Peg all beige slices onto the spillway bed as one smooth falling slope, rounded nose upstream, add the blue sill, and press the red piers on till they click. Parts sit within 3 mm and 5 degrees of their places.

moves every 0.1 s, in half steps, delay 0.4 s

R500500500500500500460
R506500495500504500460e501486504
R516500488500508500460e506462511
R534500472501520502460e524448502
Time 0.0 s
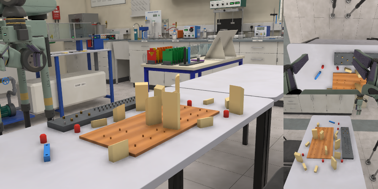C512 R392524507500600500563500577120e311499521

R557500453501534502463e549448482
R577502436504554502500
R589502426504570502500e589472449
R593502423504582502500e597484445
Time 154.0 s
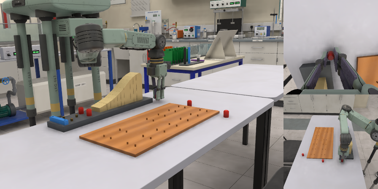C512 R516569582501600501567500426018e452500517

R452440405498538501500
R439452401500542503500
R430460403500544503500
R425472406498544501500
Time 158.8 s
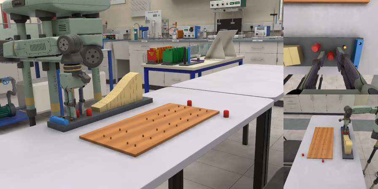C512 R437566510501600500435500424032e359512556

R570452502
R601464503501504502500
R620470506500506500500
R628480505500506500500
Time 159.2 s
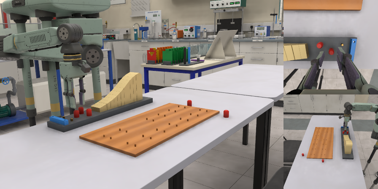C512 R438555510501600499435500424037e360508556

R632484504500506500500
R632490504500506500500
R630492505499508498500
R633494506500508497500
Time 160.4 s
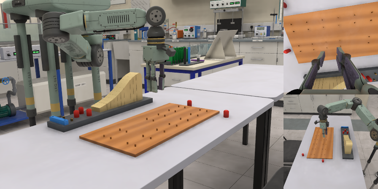C512 R516545512499600501425500434034e423490520

R628522502499506498500
R628530502499506498500
R624538503499506498500
R601550500
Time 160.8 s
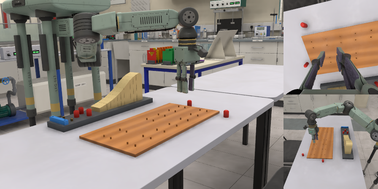C512 R543547512500600500422500438034e450492520

R576556500496504498500
R540552497
R515538496
R501522494499500498500
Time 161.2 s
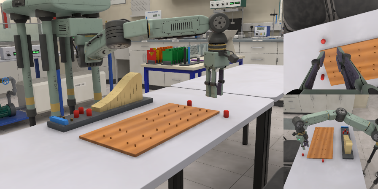C512 R569553513499600501419500441034e478498527

hold
hold
hold
hold
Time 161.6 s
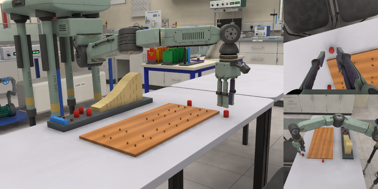C512 R577562513500600500418500442034e489505533

R500506500
R500514500
R500526497
R500534497
R500532500
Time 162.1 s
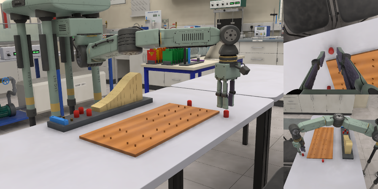C512 R577563513500600500418500442034e489505532

R500524500502500499473
R500514500
hold
R500502500
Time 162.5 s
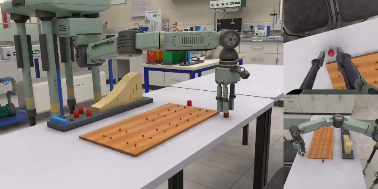C512 R577567512500600500418500442034e489507532

hold
hold
hold
Re502508499
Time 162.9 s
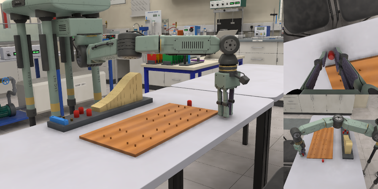C512 R577571513501600500418501442020e488509531

Re500516497
Re499524496
R500498500
R500486500
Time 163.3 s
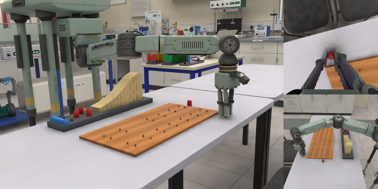C512 R577571512501600500418501442018e488509531

R494470499
R478450497500506500500
R454438495500512500500
R422438494500518500500
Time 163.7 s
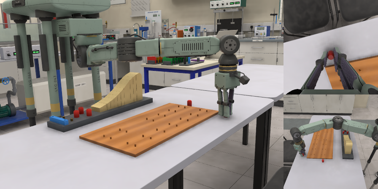C512 R577571512501600501418501442018e488513530

R397448494501522502500
R383460492501524502500
R377468494502528503500
R377474494504530502500
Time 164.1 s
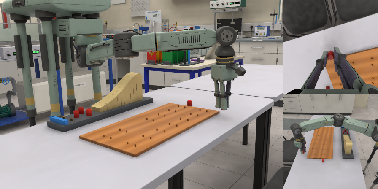C512 R572562512501600500416501446018e483508528

R375480493504532502500
R375484493501532502500
R374486494501534502500
R374488494502536503500e383504502
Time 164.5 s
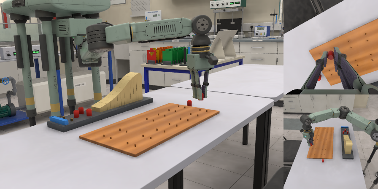C512 R552553511501600499409501458018e459500519

R375492493502536503500e383510509
R374496491501538502500e382502520
R373496492501538502500
R374498494501536502500
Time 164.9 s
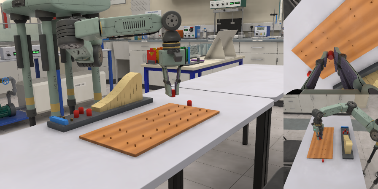C512 R523549510501600499401501484018e432496517

R375500493501536502500
R373502492501536502500
R373504492503536500500e396496568
R374508494503534500500e402496576
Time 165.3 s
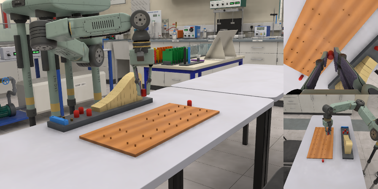C512 R500548509501600499400501507018e407496522

R371510493501532502500
R374512494501530502500
R375518493501528502500
R383524492501524502500
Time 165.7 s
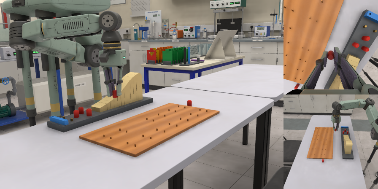C512 R471548508501600499406501535018e384496534

R392532495501520502500
R419540497501514502500
R449542496500508503500
R478540497
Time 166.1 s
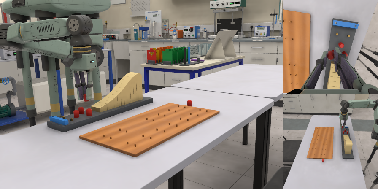C512 R444550507501600500416501555018e366498552

R494528499
R500514500
R500504500
hold
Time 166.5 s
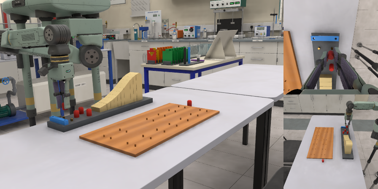C512 R426558507500600500423500564018e357503564

hold
hold
hold
R500504497500500497500
R500506497
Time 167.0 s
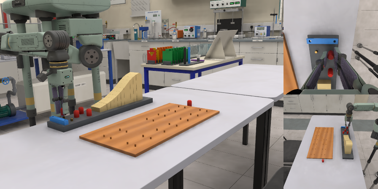C512 R426562506500600500423500564018e356505564

R499510498
R500512500
R500512500
R500510500
R500512500
R500510500
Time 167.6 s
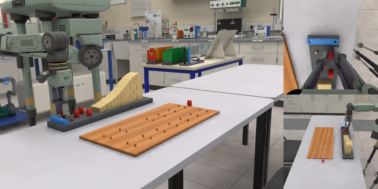C512 R426563506501600500423501564018e356506564

R500508500
hold
hold
R500502500500500500514e499520496
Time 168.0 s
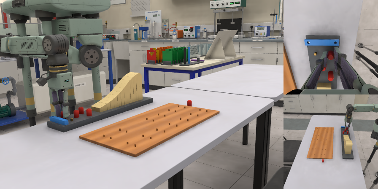C512 R426566506501600500423501564018e356507564

R500500500e498522497
R500498500e497514500
Re500508497
hold
hold
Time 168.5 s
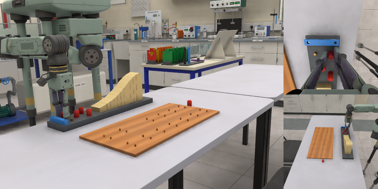C512 R426566506501600500423501564020e356508564

hold
hold
R500488500
R500474500500500500497
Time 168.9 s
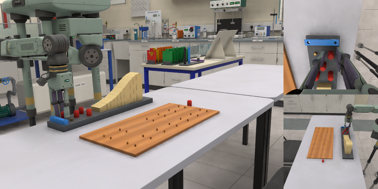C512 R426565506501600500423501564032e355511563

R503456500500498500507
R511444504500496500500
R538446516500490500500
R566454530500482500500
R591466539500474500500
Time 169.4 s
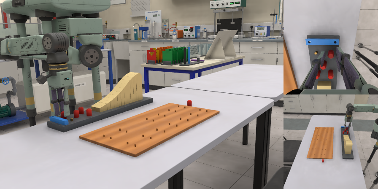C512 R426563506501600500423501564031e355509563

R607472544500468500500
R611480546500464500500
R616486549502460499500
R613490549502456499500
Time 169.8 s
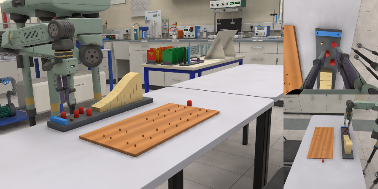C512 R431553508501600500420501560029e359503560

R616492549500454500500
R616494549500452500500
R616498549502452499500e607496430
R615500548502452499500
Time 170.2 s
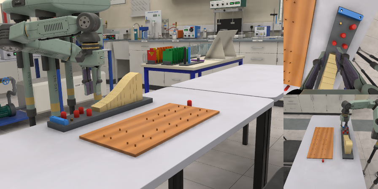C512 R456547518500600500407500536029e370497546

R615502548502450499500
R616504549499450498500
R615506548499450498500
R614510546500454497500
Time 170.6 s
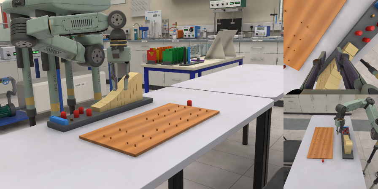C512 R481546528500600500400500502029e391494530

R614512546500456497500
R615516548500456497500
R615520548500460500500e627518501
R612528547500464500500e625526507
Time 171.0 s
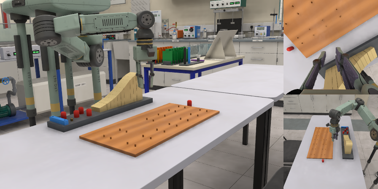C512 R505547538499600500406499466029e417492520

R607536544500468497500
R586546532500474497500
R561552524500482497500
R534546512499490498500
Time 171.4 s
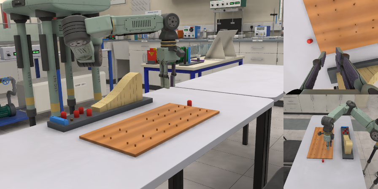C512 R529550548499600500421499439029e445494518

R512534503
R502518499
hold
hold
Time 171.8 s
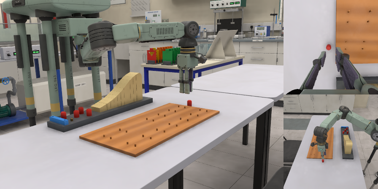C512 R548558556499600500434500424029e465500521

R499500498
hold
hold
hold
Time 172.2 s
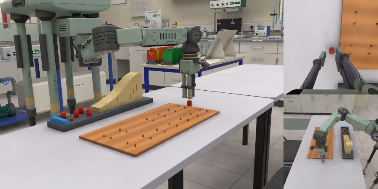C512 R549563556499600500436499423029e467502521

R500514500
R500528500500500497500
R498538501
R499538498500500500478
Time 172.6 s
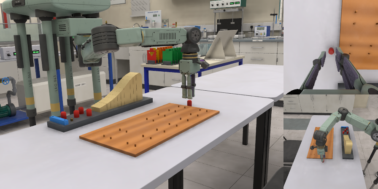C512 R549563556500600500436500424029e466502521

R500526500
R500512500
hold
R500500500
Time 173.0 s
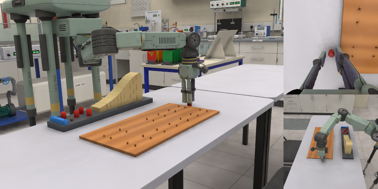C512 R549569556501600500436500423029e466505520

hold
hold
hold
hold
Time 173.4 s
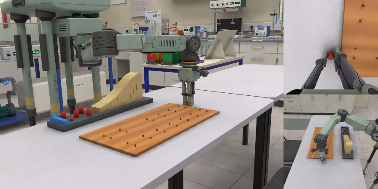C512 R549571556500600500436500423018e466506520

R500488500
R499470498
R487446493500506500500
R469430483500514500500
R439428466500524500500
R413438453501530502500
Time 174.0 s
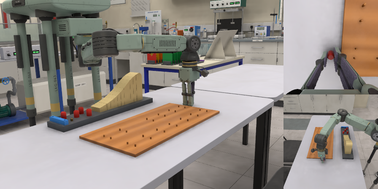C512 R549571556500600500436500423018e466506520

R394452445501536502500
R389462442501542502500e374482491
R382472439501546502500e370490499
R382478439501548502500
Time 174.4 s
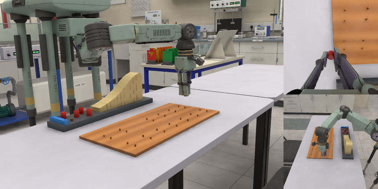C512 R542558552501600499429500430018e458499519

R384484441500552503500
R385488440500552503500
R383492436501554502500
R383496436501554502500
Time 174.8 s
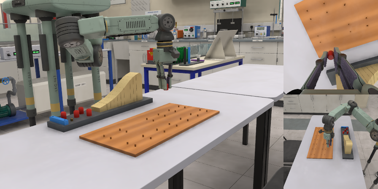C512 R520549541501600500412501453018e432494518

R381498438501554502500e388506551
R381500438501554502500e394510556
R382504439501550502500e404514559
R385508440500548503500
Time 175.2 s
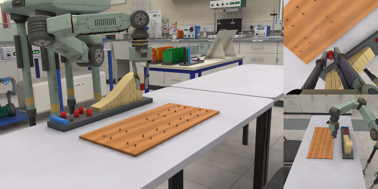C512 R495546529501600500401501489018e405493524

R385512440500544503500
R384518438498542501500
R389526442500536500500
R401534447498532501500
